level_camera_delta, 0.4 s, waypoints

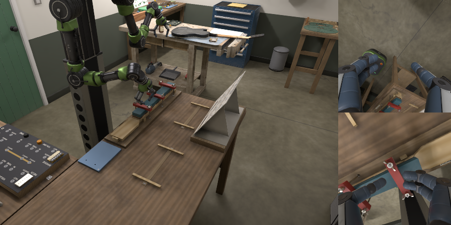R -126 795 1246, 0 100 -1, -77 -1 -64, 31, tips 0 -25 129, 12 24 130, -12 23 130. L -56 640 2073, 0 100 0, 100 0 2, 71, tips 0 45 145, 12 -43 146, -12 -44 146. Base. Camera 1787, 1 57 82, 100 -2 0

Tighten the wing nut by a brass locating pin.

R450500523500438500501t500500500i500500500m500500500 L500500500t500501499i500500500m500500500 B500500500
